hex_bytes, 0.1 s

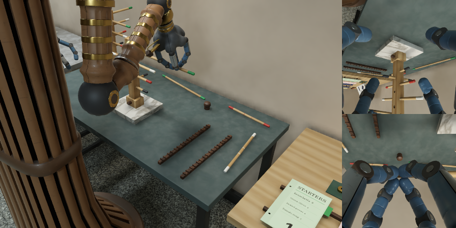R 24 558 1167, 22 94 26, -8 -25 96, 8, tips 0 -14 176, 14 -2 177, -2 14 177, -14 2 177. L -513 676 1396, 54 84 -6, -51 39 77, 120, tips 0 70 179, 70 0 179, 0 -70 179, -69 0 179. Camera 1657, 0 56 83, 100 -1 0

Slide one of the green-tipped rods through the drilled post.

817813801800800800FFF800800800800800800800800800800800800800800800800800800635800800800800800800800800800800800800
